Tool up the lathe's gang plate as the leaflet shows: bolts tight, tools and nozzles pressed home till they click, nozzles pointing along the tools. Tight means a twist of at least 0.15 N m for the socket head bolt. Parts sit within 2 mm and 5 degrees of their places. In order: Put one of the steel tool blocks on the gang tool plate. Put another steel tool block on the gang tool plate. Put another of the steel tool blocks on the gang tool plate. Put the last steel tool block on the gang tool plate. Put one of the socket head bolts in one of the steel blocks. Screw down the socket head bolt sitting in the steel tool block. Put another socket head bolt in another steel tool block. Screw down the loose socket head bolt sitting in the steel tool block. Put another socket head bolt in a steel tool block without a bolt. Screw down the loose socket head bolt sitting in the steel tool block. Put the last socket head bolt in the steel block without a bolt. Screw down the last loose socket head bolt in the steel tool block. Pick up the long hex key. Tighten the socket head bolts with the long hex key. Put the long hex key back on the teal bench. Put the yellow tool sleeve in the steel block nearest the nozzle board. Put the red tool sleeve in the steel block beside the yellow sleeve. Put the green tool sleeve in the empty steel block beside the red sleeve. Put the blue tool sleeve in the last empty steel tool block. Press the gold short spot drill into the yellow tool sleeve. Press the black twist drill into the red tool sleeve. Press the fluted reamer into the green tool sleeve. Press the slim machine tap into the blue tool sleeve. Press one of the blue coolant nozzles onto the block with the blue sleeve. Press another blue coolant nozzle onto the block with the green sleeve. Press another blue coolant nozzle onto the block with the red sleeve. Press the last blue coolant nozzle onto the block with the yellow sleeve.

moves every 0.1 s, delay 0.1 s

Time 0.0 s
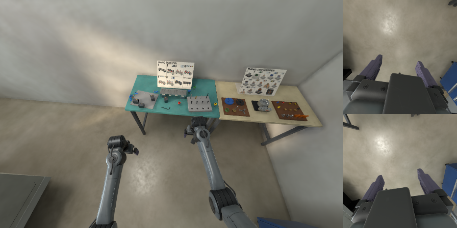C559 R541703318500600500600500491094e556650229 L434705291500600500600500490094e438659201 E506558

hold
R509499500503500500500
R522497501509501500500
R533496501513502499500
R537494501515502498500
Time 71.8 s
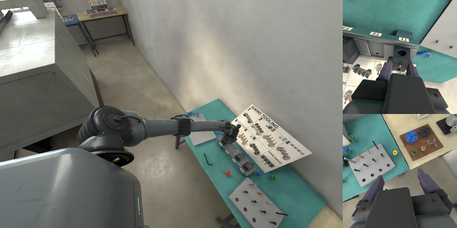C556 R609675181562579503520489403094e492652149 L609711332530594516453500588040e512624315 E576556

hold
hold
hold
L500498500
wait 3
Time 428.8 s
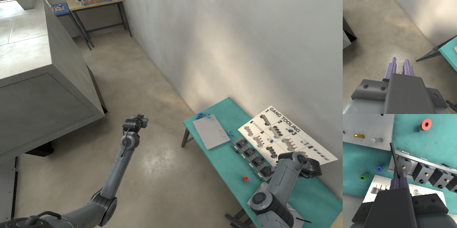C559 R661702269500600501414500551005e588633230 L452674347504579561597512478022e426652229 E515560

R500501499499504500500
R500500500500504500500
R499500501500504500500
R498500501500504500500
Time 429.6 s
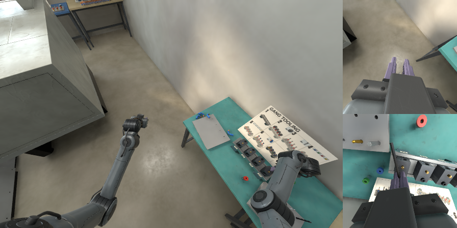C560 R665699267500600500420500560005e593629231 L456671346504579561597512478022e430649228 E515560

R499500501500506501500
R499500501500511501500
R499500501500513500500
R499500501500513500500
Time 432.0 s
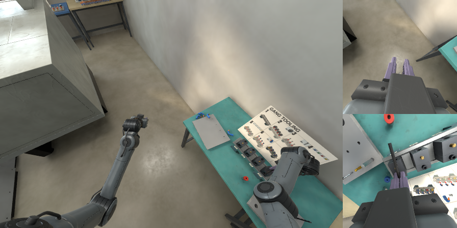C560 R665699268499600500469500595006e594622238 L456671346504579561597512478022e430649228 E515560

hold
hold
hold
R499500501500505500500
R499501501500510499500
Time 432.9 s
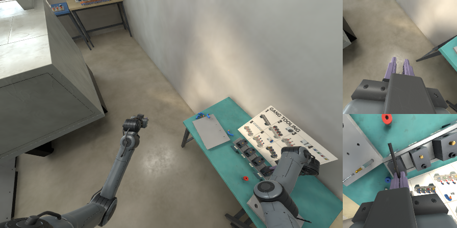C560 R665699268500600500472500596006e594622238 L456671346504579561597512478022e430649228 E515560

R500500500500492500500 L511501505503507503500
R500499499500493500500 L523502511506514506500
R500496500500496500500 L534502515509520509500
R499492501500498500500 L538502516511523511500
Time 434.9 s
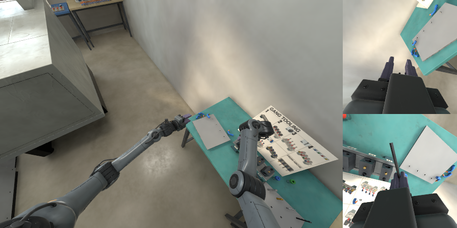C559 R613690318494600507410492542005e569628249 L532676350575534556490590458034e424644259 E515560

R458489530503484500500 L538498473517521499500
R457487529504483500500 L537496470517522498500
R455486527504483500500 L533495467518522497500
R455485526504484500500 L530495464518521496500
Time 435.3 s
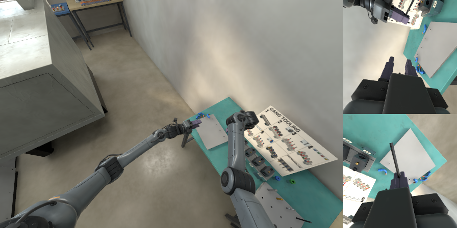C559 R594685331493599511402491517005e561626252 L549675338591520536483598487034e429642264 E515560

R455485525503485500500 L529496466516519495500
R458485523503485500500 L529497473513516496500
R468489517503488500500 L524499484508510498500
R479493510502493500500 L518500496
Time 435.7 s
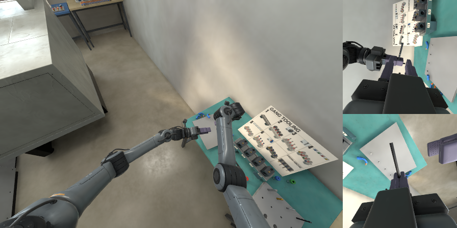C559 R575679342490599513401491493005e553623256 L562674325599509514489599513034e436638270 E515560

R488496505501496500500 L511501500
R494497503 L506500501500500500500
R498499501500499500500
hold
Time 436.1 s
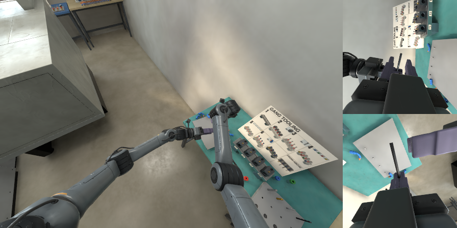C559 R570677344490598514401491488005e550622257 L566674325599508513490598515034e441637272 E515560

hold
hold
L506501500500500500488
L511502500501500500500
L514502500
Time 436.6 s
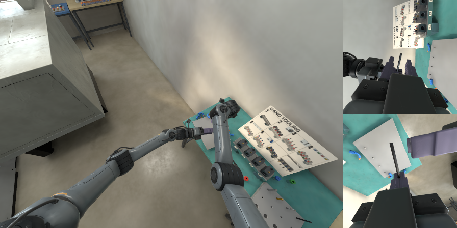C559 R570677344490598514401491488005e550622257 L567674325599509513490598514034e442636272 E515560

L513503501
L512502501
L510501501500499500500
L506500501
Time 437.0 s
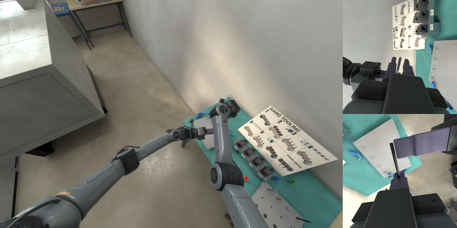C559 R570677344490598514401491488005e550622257 L572675325599508513490598515022e449634273 E515560

L502500501
L501500501
hold
hold
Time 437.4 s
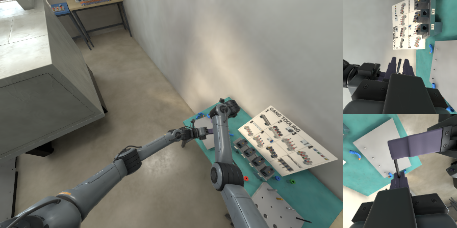C559 R570677344490598514401491488005e550622257 L574675325599508513490598515022e451634273 E515560

L500500500500500500478
hold
hold
hold
hold
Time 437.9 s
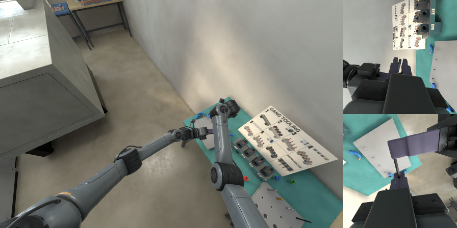C559 R570677344490598514401491488005e550622257 L574675325599508513490598515013e451634273 E515560

hold
hold
hold
R500500500500500500515
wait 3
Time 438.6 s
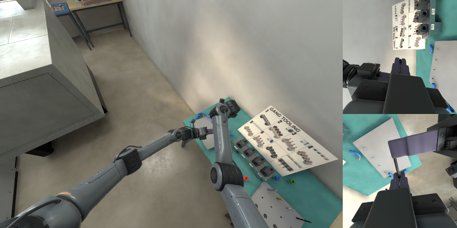C559 R570677344490598514401491488014e550622257 L574675325599508513490598515006e451634273 E515560

hold
hold
R501493500
R502480498
R505473494501495498500
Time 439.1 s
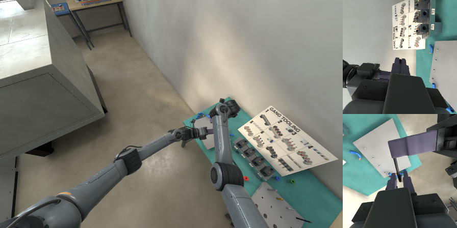C559 R570676344490598514401491488020e550622257 L574675325599508513490598515006e451634273 E515560

R508476490503485495500
R508485486505476492500
R508496485506471490500
R509503486506469490500
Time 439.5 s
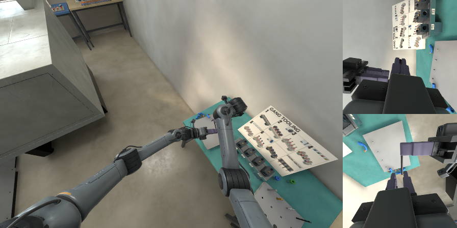C559 R574666340494598518406500467020e559627252 L574675325599508513490598515006e451634273 E515560

R509504487506469489500
R509504487506470488500
R509505487505470488500
R508504488504473489500
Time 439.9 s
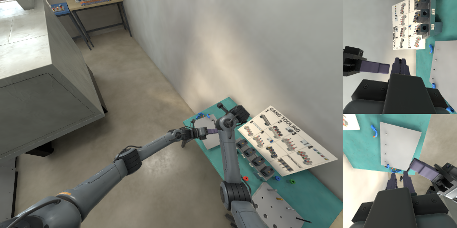C559 R577667334501597525432519429020e561637240 L574675325599508513490598515006e451634273 E515560

R507502491503479491500
R506502492502481491500
R507503490502478489500
R508504488503474487500
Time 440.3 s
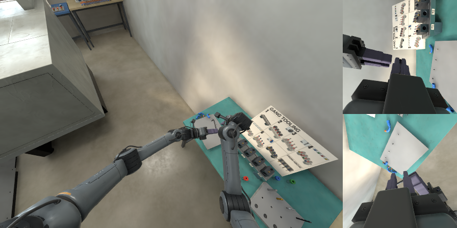C559 R581668329506595531466531411020e560642232 L574675325599508513490598515006e451634273 E515560

R509504487503472485500
R508503488502474485500
R508503489501477486500
R507503490500479488500
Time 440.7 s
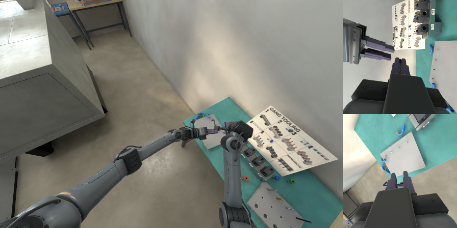C559 R584670324512592538512537408020e559647221 L574675325599508513490598515006e451634273 E515560

R506503491500480488500
R506503491500479487500
R508503489500476484500
R510503487500474482500
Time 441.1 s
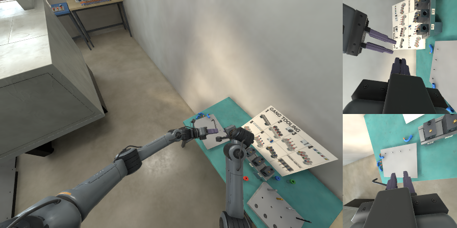C559 R587671320516589543548531418020e559649213 L574675325599508513490598515006e451634273 E515560

R509503486499474481500
R509503487498474480500e513503471
R509503487498474480500
R508503488498477482500
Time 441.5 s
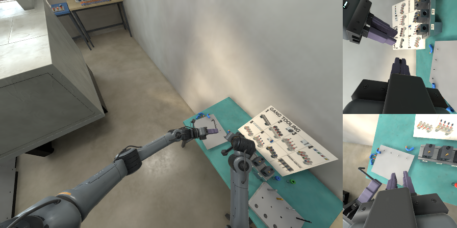C559 R591673314523584550583510445020e562651201 L574675325599508513490598515006e451634273 E515560

R505503491499482486500
R504501494500488491500
R502501497500495496500
hold
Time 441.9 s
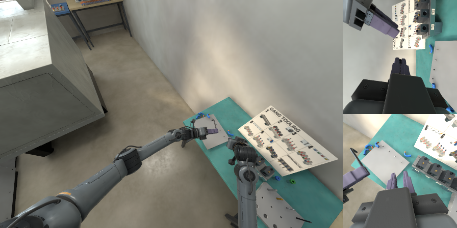C560 R598670308526579555595490470020e571648190 L579672324599508513490598515006e455631272 E515560

hold
hold
B499498496
B496494484
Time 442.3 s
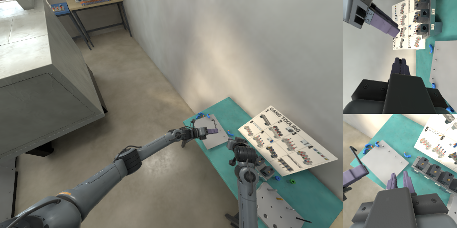C560 R599671308526579556595489471020e571648190 L579672324599508513490598515006e455631272 E515560

B492488468
B488482454
B485478443
B483476436
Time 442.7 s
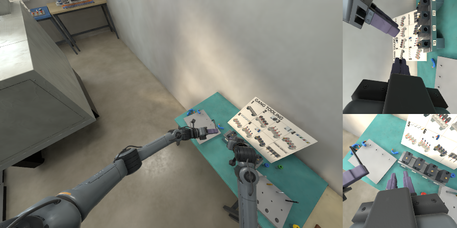C560 R595679305527579555595489469020e566656190 L575680321599508512490598515006e449639270 E515560

B482476433
B483477436
B485479445
B488483456
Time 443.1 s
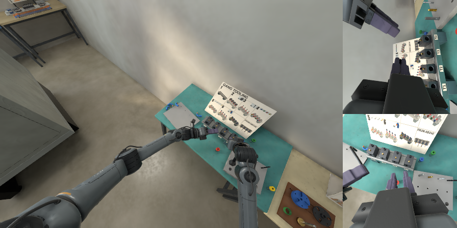C559 R599675304527579555594489469020e568652189 L579677320599508512490598515006e452635270 E515560

B492489470
B497495486
B499496491
B499492481
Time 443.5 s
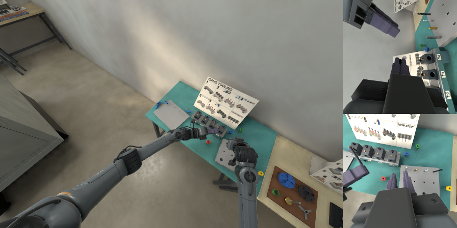C560 R596675307526579556595489470020e568652189 L576677323599508513490598515006e453636271 E515560

B497484464
B495477449
B493473439
B492471435
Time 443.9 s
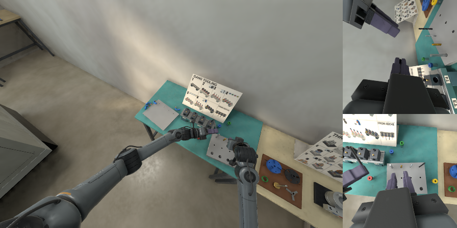C560 R600674302528579555594489469020e569651187 L580675318599508511490598516006e453634269 E515560

B493471435
B493473439
B494476447
B496482459
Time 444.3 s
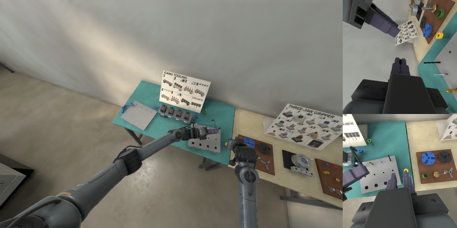C560 R599675302528579555594489468020e567653187 L579677318599508511491598516006e452636269 E515560

B498489474
hold
hold
hold
